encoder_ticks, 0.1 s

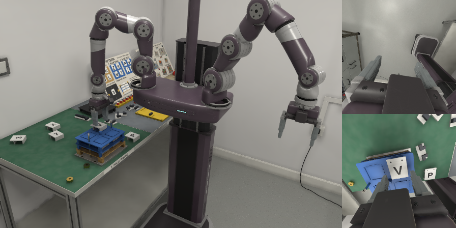R joints 54 -1 64 113 1 4 35, 182 -359 151, 0 0 -100, -100 1 0, 62. L joints 72 23 -2 117 0 42 -72, 173 528 323, 0 0 -100, 0 -100 0, 94. Torso joints 839. Base. Camera 1167 547 817, -80 -42 -43, -48 88 4
2667,2034,2781,3328,2055,2094,2451,62,2862,2305,2030,3377,2048,2529,1234,94,839,0,0,2048

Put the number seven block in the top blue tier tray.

2666,2007,2756,3353,2048,2124,2460,62,2862,2304,2030,3377,2048,2529,1234,94,839,0,0,2048
